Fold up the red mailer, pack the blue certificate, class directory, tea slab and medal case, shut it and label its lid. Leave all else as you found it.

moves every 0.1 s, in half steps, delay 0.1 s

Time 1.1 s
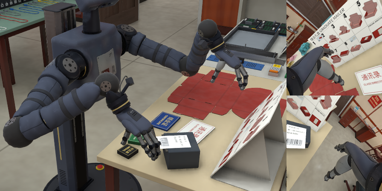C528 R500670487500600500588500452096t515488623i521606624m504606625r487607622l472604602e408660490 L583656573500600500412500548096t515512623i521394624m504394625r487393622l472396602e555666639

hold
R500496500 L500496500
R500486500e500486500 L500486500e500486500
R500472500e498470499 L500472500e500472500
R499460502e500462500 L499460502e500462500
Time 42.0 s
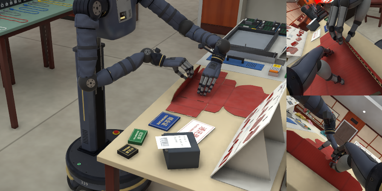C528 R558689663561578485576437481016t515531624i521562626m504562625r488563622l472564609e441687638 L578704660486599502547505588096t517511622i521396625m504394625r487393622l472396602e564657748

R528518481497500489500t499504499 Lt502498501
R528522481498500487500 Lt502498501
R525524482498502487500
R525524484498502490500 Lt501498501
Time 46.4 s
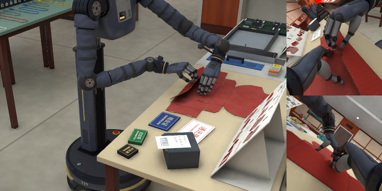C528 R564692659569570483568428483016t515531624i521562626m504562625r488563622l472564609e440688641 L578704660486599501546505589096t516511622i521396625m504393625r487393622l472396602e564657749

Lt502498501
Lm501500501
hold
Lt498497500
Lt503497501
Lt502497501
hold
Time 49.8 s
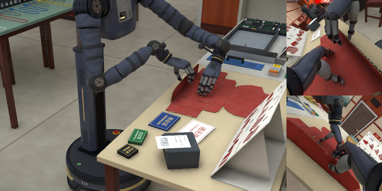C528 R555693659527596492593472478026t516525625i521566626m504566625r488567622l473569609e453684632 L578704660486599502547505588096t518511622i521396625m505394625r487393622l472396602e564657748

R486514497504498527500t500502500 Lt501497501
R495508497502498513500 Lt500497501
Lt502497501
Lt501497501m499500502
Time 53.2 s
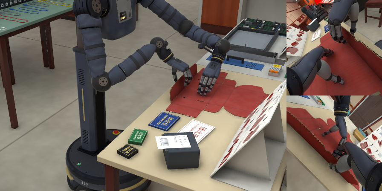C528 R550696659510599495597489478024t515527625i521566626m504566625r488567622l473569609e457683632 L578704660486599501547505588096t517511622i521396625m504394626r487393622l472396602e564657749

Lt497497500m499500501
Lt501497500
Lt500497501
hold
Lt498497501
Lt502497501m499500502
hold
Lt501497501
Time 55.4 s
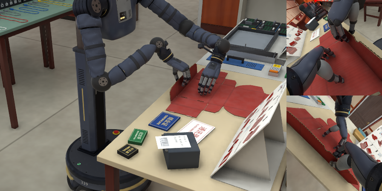C528 R550696659510599495597489478005t515536625i521555626m504556626r488556622l472559609e457683632 L577704660487599504547502588086t517507624i521417625m504396623r488409621l472413609e564656748

R505504498t500507498i500496498m500499499r500494500l500492500 L499540511r500506501l500503500
R508504497501500503500t502518493i499491495m500498497 L501518512t498485501r500505500
R508504497503500506500t503529487i499486493m500496496 L501486512t498484500m500515501r500505500l500501500
R508502497503500506500t504531485i498483492m501494497 L501452507t499486500m501514501r500505500
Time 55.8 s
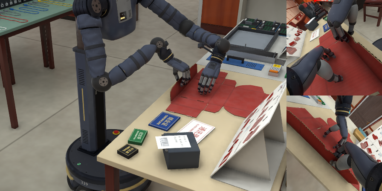C528 R551696659509600496597491478000t516539624i521554626m504552624r487550622l472551610e457683632 L577703661487599505548502588071t516497624i521420625m504404625r488415622l472418610e564656748

R504500500503500506500t503531484i498479490m501494497 L503424504t500495500m500512500r500504500
R498500504502500505500 L504428527491496500500t500495500m500505500e515480544
R494500503501502503500r501496498 L509446559477490501500m500505500
R492502507m500492496r501493497 L516458581469486504500t500492500i500505500m500501500
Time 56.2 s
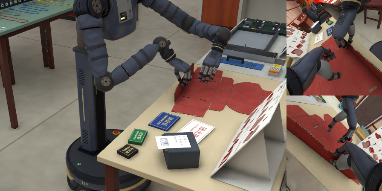C528 R551696659505600498597495477000t516541623i520554626m505552624r487551623l472551609e460683632 L578689665486599501545505589054t515488624i521420625m504418625r488420622l472418609e567653753

R491502509501502503500 L517460588467484503500t500499500i500501500
R490502506 L515460587467484503500m500501500
R489502503r501497498 L512462583467486503500
R488502505501502503500 L504468583467488503500i500499500
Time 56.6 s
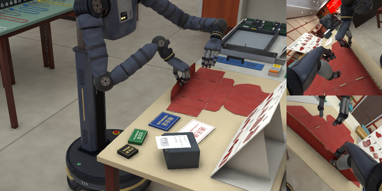C528 R549697660503600499597496476000t516541623i519554626m504552624r487549622l472551609e459684633 L582679684486595472534532589050t515485624i521421625m504420625r488420622l472418609e560655784

R490500506 L490478583467488503500m500501500
R491502509501502503500t503529485r501496498 L469492581466488505500
R490502506 L450502578466490505500
R490502506501502503500 L439508572464492504500
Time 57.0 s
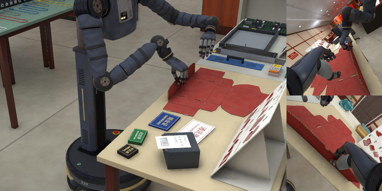C528 R547697662502600499597498475000t516541623i519554626m504551624r488548621l472551609e458684634 L578676699487586450526551582050t515486624i521421625m504420625r488420622l472418609e549656801

R490502506 L436514570466492505500
R490502506 L444530554473492504500
R490502506501502503500 L459548530481492501500e422528515
R494506503t501529485m501493496 L477560506490494502500e451530494
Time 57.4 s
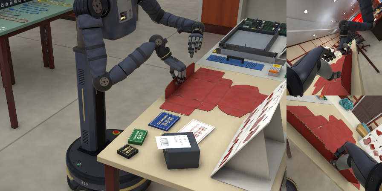C528 R545697663501600499597499474000t516541623i519554626m504551624r488548621l472551609e457684635 L565679711489572431520569569050t515486624i521421625m504421625r488420622l472418609e527658816

R497512501 L491564491497496501500e475530482
R498514499 L498548487e491520484
R498514499 L499522493502498501500
hold
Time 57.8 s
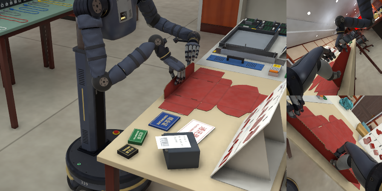C528 R544697663501600500596499473000t516541623i519554625m505551623r488547621l472551609e457685635 L563690710491570429518571568050t515486624i521421625m504421625r488420622l472418609e520664814

L500502500
hold
R500514500
hold
L504500500
Rt500528485i500479489m499492495
hold
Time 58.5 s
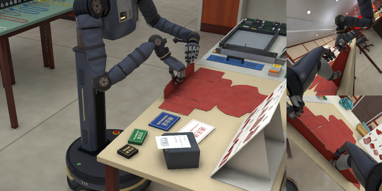C528 R544697663501600500596499473000t516541623i519554625m505551623r488547621l472551609e457685635 L564690710491570430517571568050t515486624i521421625m504421625r488420622l472418609e520664814

hold
Rt500529485i498481491m501494497r500499499
L505502498
L523502490
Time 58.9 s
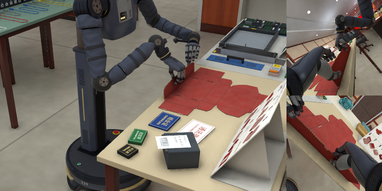C528 R544697663501600500596499473000t517540623i522553625m503550622r488547621l472551609e457685635 L564690710491570430517571569050t515486624i521421625m504421625r488420622l472418609e520664814

Rt500529486i500480490 L540500480500502500500
L544500476
L542502472
L536500467
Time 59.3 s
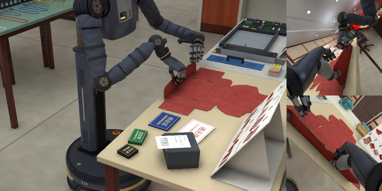C528 R544697663501600500596499473000t516541623i520554625m503550623r488547620l472551609e457685635 L571691706490570430518571568050t516486624i521421625m504421625r488420622l472418609e527667807

L531500462t498500500
Rt499528485 L522500458
L514500456
L505500453e518508474
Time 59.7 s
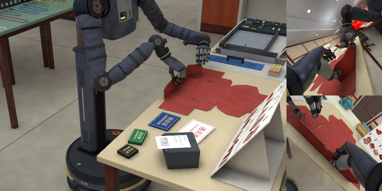C528 R544697663501600500596499473000t516541623i520554625m503550623r488548620l472551609e457685635 L577690698490570430518571568051t516486624i521421625m504421625r488420622l472418609e533670800

L496500452
L487500457t498499500
L479502459
L472500463
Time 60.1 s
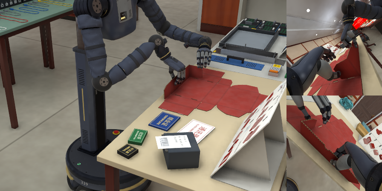C528 R544697663501600500596499473000t516541623i520554625m503550623r488547620l472551609e457685635 L575690688490571430518571568051t514486624i521421625m504421625r488420622l472418609e535672795

Rt498528486 L469500468
L465500477t501499500
L464502483t502498501
L465502488
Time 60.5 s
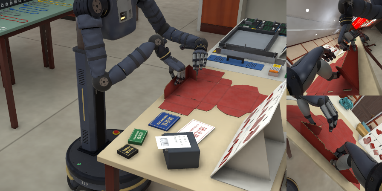C528 R544697663501600500596499473000t516541623i520554625m503550623r488547620l472551609e457685635 L568690682490571430518571568051t513486624i521421625m504421625r488420622l472418609e532674794

L470502493
L483500498t502499500
hold
hold
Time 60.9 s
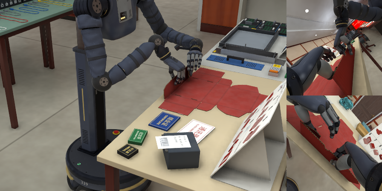C528 R544697664501600500596499473000t516540623i520553625m503550622r488547620l472551609e457685635 L563690681491570430518571568050t514485625i521421625m504421625r488420622l472418609e531674795

L501502498t502500499
hold
Lt502501500
hold
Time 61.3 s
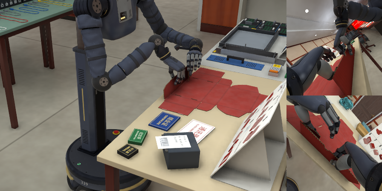C528 R544697664501600500596499473000t516540623i520553625m503550622r488547620l472551609e457685635 L562690681490570430518571568049t515484624i521421625m504421625r488420622l472418609e531674795

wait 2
Rt497528486m501493496r500499500
hold
Lt501501500
hold
L506502501
L529502509e513494500
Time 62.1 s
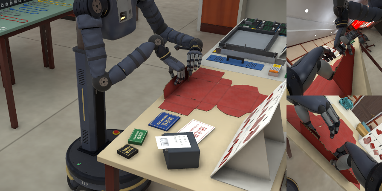C528 R544697664501600500596499473000t516540623i520553625m503550622r487547621l472551609e457685635 L562690681490571430518571568050t515485624i521421625m504421625r488420622l472418609e531674795

L551502518t501501500
L560500532
L557500546t499500500
L557498559500498500500
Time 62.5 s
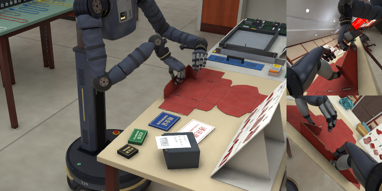C528 R544697663501600500596499473000t515540623i520553625m503550622r487547621l472551609e457685635 L573691686490570430518571568051t516486624i521421625m504421625r488420622l472418609e534672795

L559496563499496497500
L572490547500492496500
Rt496528486m502493496 L584484526500486496500e529484497
L591480516499484493500
